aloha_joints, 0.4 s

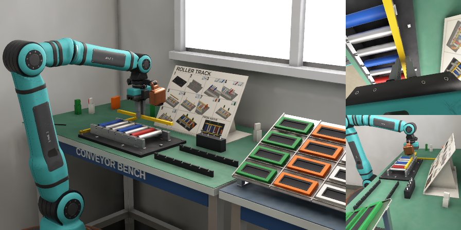R joints -18 -15 119 0 76 91, 470 134 915, 0 0 -100, 95 30 0, 13. Base. Camera -496 -1936 1508, 46 85 -25, 88 -48 -1
[-0.319, -0.269, 2.079, -0.006, 1.328, 1.583, 0.12, 0.000, 0.000, 0.000]

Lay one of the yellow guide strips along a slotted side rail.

[-0.345, -0.270, 2.106, 0.004, 1.303, 1.614, 0.00, 0.000, 0.000, 0.000]
